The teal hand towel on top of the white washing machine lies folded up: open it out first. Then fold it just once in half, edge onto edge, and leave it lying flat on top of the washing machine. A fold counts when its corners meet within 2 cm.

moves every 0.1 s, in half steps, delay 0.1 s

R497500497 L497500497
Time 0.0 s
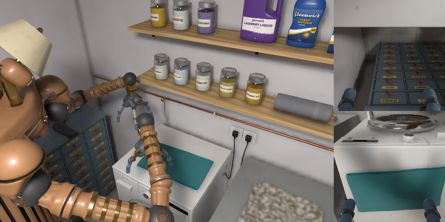C533 R473731470500600500480500598195t500390679i609500679m500609679r391500679e489703376 L442733582500600500519500402195t500610679i610500679m500390679r390500679e349705604

Li503500499r497500499
Li513500495r487500495
R499502499 Li523500489r477500489
Li529500483r471500483
Li522500484r478500484
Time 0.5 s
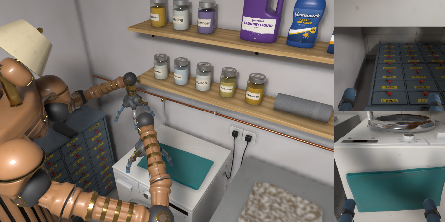C533 R473731470500600500480500598195t500390679i609500679m500609679r391500679e489703376 L442733582500600500519500402195t500610679i628500671m500390679r372500671e349705604

Li511500491r489500491
Li505500496r495500496
Li503500497r497500497
Li505500496r495500496
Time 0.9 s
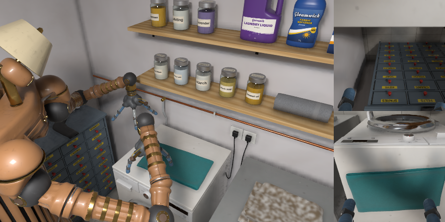C533 R473731470500600500480500598195t500390679i609500679m500609679r391500679e489703376 L442733582500600500519500402195t500610679i643500661m500390679r357500661e349705604

Ri503500499r497500499
Ri513500494r487500494
Ri523500489r477500489
Ri530500482r470500482
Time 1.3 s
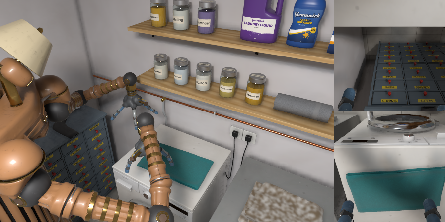C533 R473731470500600500480500598195t500390679i614500677m500609679r386500677e489703376 L442733582500600500519500402195t500610679i646500658m500390679r354500658e349705604

Ri521500487r479500487
Ri513500490r487500490
hold
Ri503500497r497500497
Lt500499500m500501500
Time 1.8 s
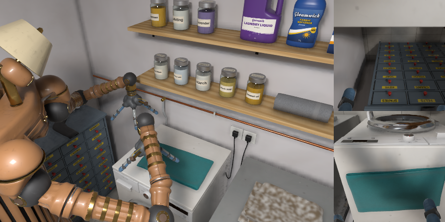C533 R473731470500600500480500598195t500390679i643500660m500609679r357500660e489703376 L442733582500600500519500402195t500610679i646500658m500390679r354500658e349705604

R501506507500498500500e506486503 L496502499500506500500t500494500m500506500
R507514521500492500500i504500497r496500496e513466507 L490506501500514500500t500488500m500512500
R513520538500486500500e520446514 L486512506500524500500t500489500m500511500
R517526551501484499500i502500498e521434521 L482516507500532500500t500491500m500511500
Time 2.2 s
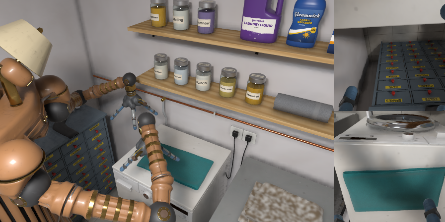C533 R475734474500600499476501597195t500390679i645500659m500609679r357500660e490700377 L440734583500600499512499401180t500600679i646500658m500400679r354500658e348705604

R518530555501484499500e520428528 L477516508501534499500t500494500m500511500
R518530555503482500500e517428534 L477514508501534499500t500495500m500511500
R520530557503482500500e510450541 L477516506500536500500t500495500m500511500
R520530557503482500500e501482547 L479516507501536501500t500493500m500511500
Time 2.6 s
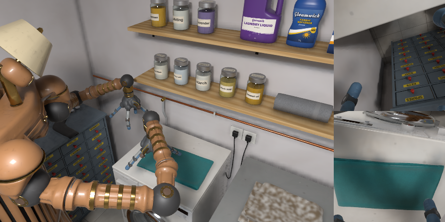C533 R479740487500600499463501593195t500390679i646500657m500609679r357500660e495684384 L436737585501600500484500401158t500591679i646500658m500413679r354500658e341705603

R520530557503482500500 L479516507501534501500t500492500m500511500
R520530557503482500500 L479516507500534500500t500492500m500511500e475506491
R518532558501482499500 L477514508500534500500t500492500m500512500e476508490
R518532558503482497500 L477514508500534500500t500492500m500512500e473502493
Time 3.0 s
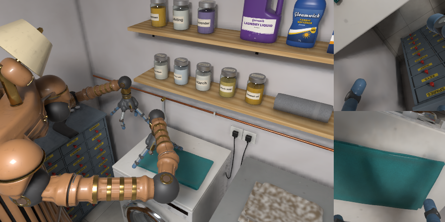C533 R483746498499600499452500588195t500390679i646500657m500609679r357500660e494682395 L432740587500600500461500408138t500582679i646500658m500425679r354500658e335705601

R518532558503482497500 L479516507500534500500t500492500m500512500e476500493
R520532557501484499500 L479516507500534500500t500492500m500512500e476502493
R518530555501484499500 L479516507500534500500t500491500m500512500e477502491
R517530557504482499500 L477516508500534500500t500489500m500513500e475500491
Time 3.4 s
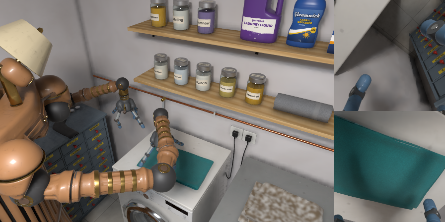C533 R489754513499600499439501579195t500390679i646500657m500609679r357500660e492683408 L427744590500600500435500424109t500571679i646500658m500442679r354500658e329706599

R518532558504482499500e479518558 L479514507501536499500t500488500m500513500e476500490
R518532558501482499500e474520562 L479514507503536500500t500488500m500513500e477502491
R518532558501482499500 L479516507501534501500t500487500m500513500e477502491
R518532558503482497500 L477516508500534500500t500487500m500513500e476500490
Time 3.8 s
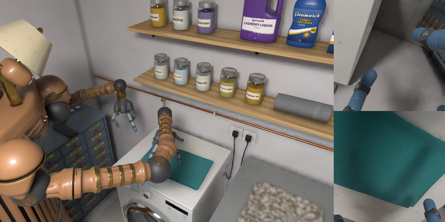C533 R493759525499600499430500571195t500390679i646500657m500609679r357500660e487686422 L423747592500600501418500443082t500557679i646500658m500456679r354500658e323707597

R518532555503482497500 L477516508500534500500t500487500m500513500e480512486
R518534555503482497500 L476516507500534500500t500487499m500512499e484528479
R516542547501482499500 L479516507500534500500t500487499m500507499e486524480
R508554534501480499500 L479516507500534500500t500487500m500504500e482506487
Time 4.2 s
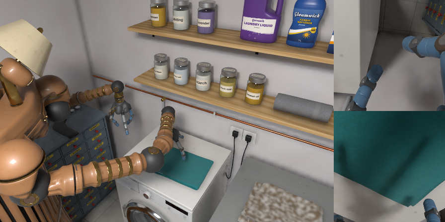C533 R498768540499600500419499559195t500390679i646500657m500609679r357500660e480687436 L418751594500600500404500471045t500538679i646500658m500473679r354500658e318710593

R504554518503482497500 L482514504500530500500t500489500e483500491
R500542506503488497500 L486508503501522501500t500496498i498500501m500509496r502500501e492510492
R500526497 L492504500501512501500t500498500i500500499m500501500r500500499e500512494
R497512497501498499500 Lt500498501i501500499r499500499
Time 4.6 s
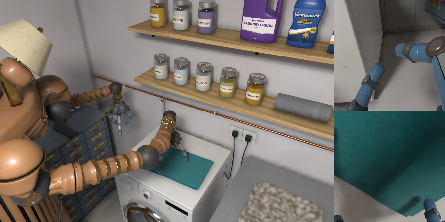C533 R499778544499600500413499549195t500390679i646500657m500609679r357500660e475691444 L415754596500600500400500491028t500527678i644500659m500479677r356500659e315712590

Lt500498501
Lm500498500
hold
hold
R499500496
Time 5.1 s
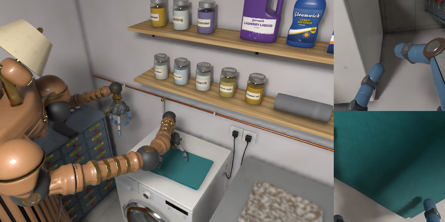C533 R499778544500600500413500549195t500390679i646500657m500609679r357500660e474692443 L414754596500600500400500491030t500525679i646500657m500476679r354500657e315712590

L499500496
R499500496
hold
hold
hold
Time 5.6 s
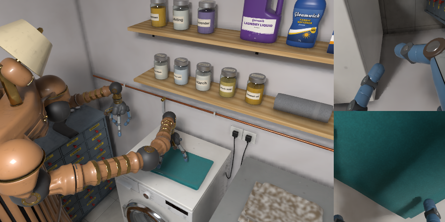C533 R499778544500600500413500549195t500390679i646500657m500609679r357500660e475692443 L414754596500600500400500491030t500525679i646500657m500475679r354500657e315712590

R497506497
R499510499
R499508499499500499500
R499506499
R497506497
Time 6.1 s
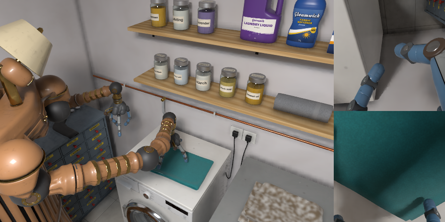C533 R499780544500600500413500549195t500390679i646500657m500609679r357500660e474692444 L415754596500600500400500491030t500525679i646500657m500475679r354500657e315712590

R497508497
R499508499
R499506499
R497506497
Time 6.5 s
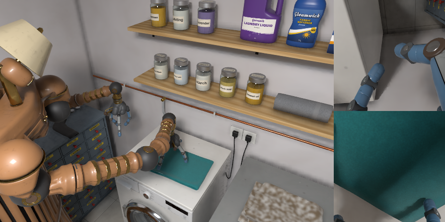C533 R499781544500600499413500549195t500390679i646500657m500609679r357500660e473693444 L414754596500600500400500491030t500525679i646500657m500475679r354500657e315712590

R497508497
R500508497
R500506497
R497506497
